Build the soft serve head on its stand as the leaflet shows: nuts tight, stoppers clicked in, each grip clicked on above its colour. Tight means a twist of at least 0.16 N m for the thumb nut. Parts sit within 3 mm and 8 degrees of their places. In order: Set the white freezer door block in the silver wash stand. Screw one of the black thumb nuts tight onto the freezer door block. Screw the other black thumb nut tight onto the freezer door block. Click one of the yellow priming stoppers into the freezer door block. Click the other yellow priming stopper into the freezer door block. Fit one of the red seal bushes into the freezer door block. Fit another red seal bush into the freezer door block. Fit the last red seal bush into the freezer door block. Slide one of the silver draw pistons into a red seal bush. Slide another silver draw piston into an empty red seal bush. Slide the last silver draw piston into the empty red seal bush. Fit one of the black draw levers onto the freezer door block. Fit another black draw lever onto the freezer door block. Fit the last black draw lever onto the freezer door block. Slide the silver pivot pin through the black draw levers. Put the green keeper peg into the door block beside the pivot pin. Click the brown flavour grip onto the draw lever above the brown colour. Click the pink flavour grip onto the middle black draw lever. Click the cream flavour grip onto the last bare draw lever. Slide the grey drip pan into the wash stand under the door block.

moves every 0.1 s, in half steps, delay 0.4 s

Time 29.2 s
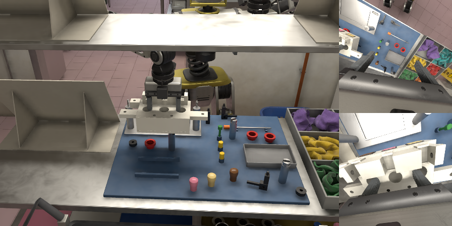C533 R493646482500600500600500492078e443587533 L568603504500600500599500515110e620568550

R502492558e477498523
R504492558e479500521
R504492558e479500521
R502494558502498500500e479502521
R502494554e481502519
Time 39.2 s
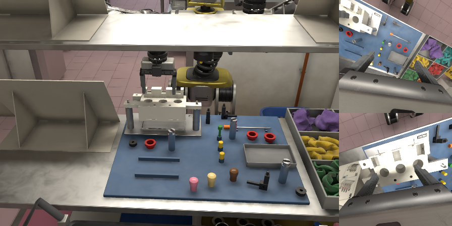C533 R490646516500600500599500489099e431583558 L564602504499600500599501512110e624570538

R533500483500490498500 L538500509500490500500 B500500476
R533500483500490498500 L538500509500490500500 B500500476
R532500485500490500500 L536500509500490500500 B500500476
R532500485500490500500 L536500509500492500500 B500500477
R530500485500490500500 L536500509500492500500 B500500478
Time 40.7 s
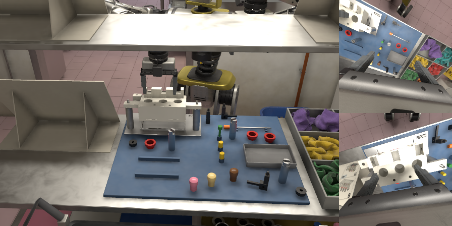C533 R491646516500600500600500490099e438582565 L565602504499600500599501513110e627576528

R516500493500494500500 L520500505500494500500 B500500491
R514500494 L518500505 B500500492
R512500494500498500500 L514500504500498500500 B500500494
R510500494500496500500 L510500502500498500500 B500500496
R508500496 L510500502500496500500 B500500497
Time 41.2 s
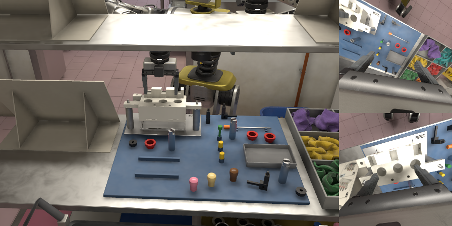C533 R492646515500600500600500492099e441582566 L566603504500600500599500514110e628578526

R506500496 L508500502
R504500498
R504500498500498500500 L504500500
R504500498
hold
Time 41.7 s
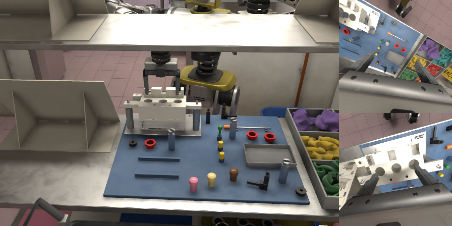C533 R493646515500600500600500493099e443582566 L568603505500600500599500515110e629580525

R500500500
L500500500500498500500
hold
hold
R498498498500504500460
R496496496500510500460
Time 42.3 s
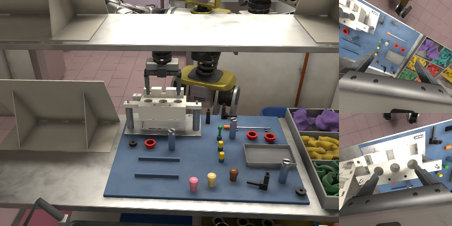C533 R494646514500600500600500494099e443582565 L568603505500600500599500515110e629580525

R492492490500520500464
R488488486500530500500
R487486484500536500500
R487486484500538500500
R487488482498536500500
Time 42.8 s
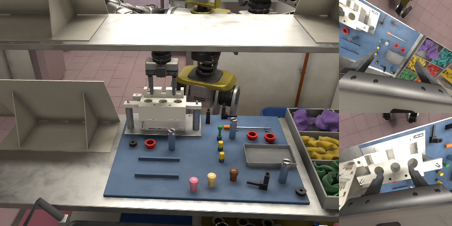C533 R493645514500600500600500490058e443582565 L568603505500600500599500516110e630580525

R487490484498536500500
R488492486500536500500
R490496488500536500500
R490500488500536500500
R490500490500538500500e506492500
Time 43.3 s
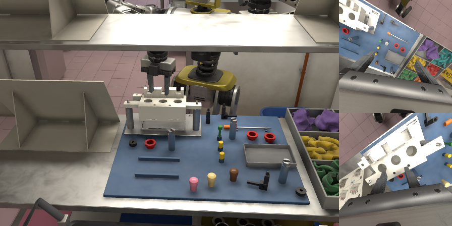C533 R490642510500600500592500460048e444581565 L568603505500600500599500516110e630580525

R490502490500538500500e506490500
R490500488500538500500
R490502490500538500500
R490502490500536500500
R490500490500536500500
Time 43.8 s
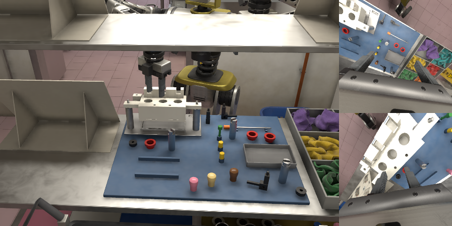C533 R487641507500600500573500432048e446580565 L568603505500600500599500516110e630580525

R490500490500538500500
R490502490500538500500
R490502490500538500500
R490500490500538500500
R488500488500538500500
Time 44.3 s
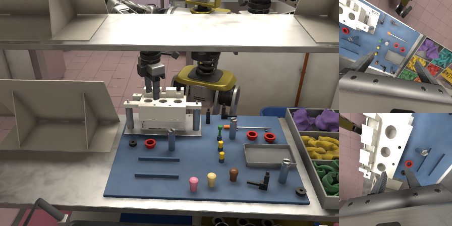C533 R484641503500600500542500409048e447579565 L568603505500600500599500516110e630580525

R488500490500538500500
R490502490500538500500
R490502490498538500500e510494500
R490502490498538500500e510494498
R490500490500536500500e508496496
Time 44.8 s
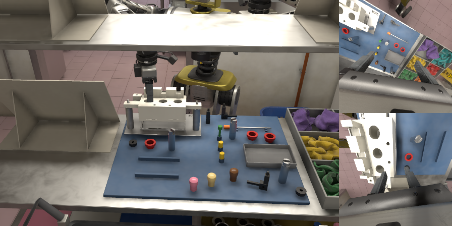C533 R481641500500600500507500400048e448579564 L568603505500600500599500516110e630580525

R490500488500536500500
R490502488500538500500
R490504490500538500500
R490502490500538500500
R490502490500538500500
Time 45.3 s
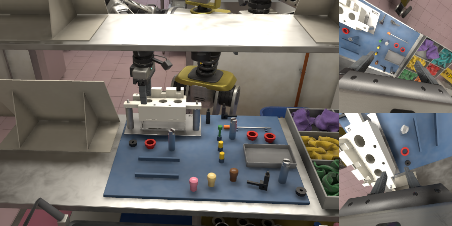C533 R479642498500600500476500403048e450578564 L568602505500600500599500516110e629580525

R490502490500538500500
R490502490500538500500
R490500488500538500500
R490500490500538500500
R490502490500536500500
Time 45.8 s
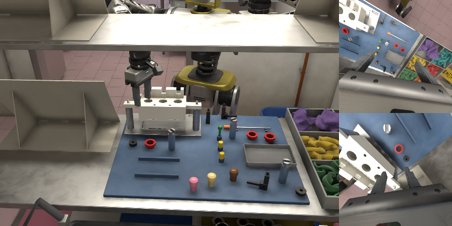C533 R476642495500600500441500419048e452579562 L568603505500600500599500516110e630580525

R490502488500536502500
R490500488500538500500
R490500490500538500500
R488500490500538500500
R488502490500538500500
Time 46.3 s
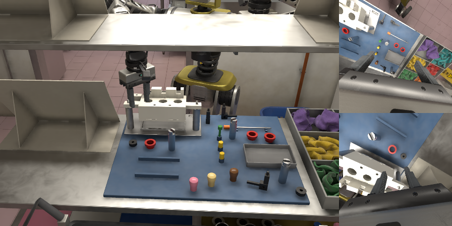C533 R474643492500600500419500442048e453580561 L568603505500600500599500516110e630580525

R490500490500538500500
R490500490500536500500
R490502490500536500500
R490508492500534500500
R488532494500524500500
